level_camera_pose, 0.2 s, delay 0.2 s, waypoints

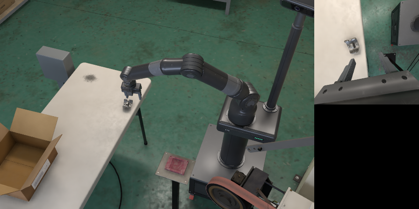R -194 1442 1346, 5 99 16, 98 -1 -21, 70. Camera 2324, -3 75 66, 100 4 0
R452861586505599516598499479070

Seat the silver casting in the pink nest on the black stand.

R439875598504598517598499481070
